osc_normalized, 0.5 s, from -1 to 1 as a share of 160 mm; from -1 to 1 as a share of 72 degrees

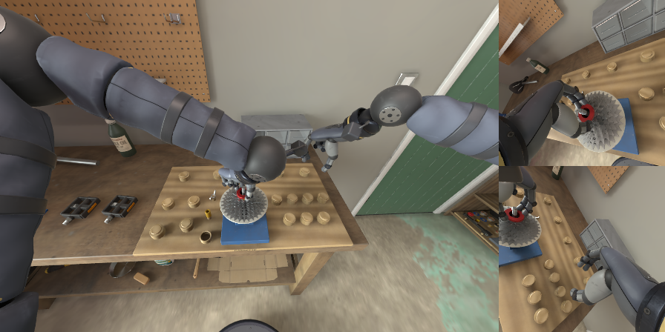R 522 -179 226, 0 -1 -100, 76 65 0, 47, tips 15 15 124, 24 78 125, 7 78 125, -10 41 66, -21 39 59. L 444 32 182, 1 1 -100, -85 -52 -2, 32, tips 15 -20 124, 24 -67 125, 6 -67 125, -10 -42 56, -22 -42 51. Base. Camera 134 3 542, 75 3 -66, 3 -100 0

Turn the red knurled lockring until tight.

[0.000, 0.000, 0.000, 0.000, 0.000, 0.000, 0.02, 0.000, 0.000, 0.000, 0.000, 0.000, 0.000, 0.000, 0.000, 0.000, 0.000, 0.000, 0.000, 0.000, 0.000, 0.000, 0.002, -0.014, 0.000, 0.003, 0.002, -0.779, 0.65, 0.000, 0.000, 0.000, 0.000, 0.000, 0.000, 0.000, 0.000, 0.000, 0.000, 0.000, 0.000, 0.000, 0.000, 0.000, 0.000, 0.000, 0.000]
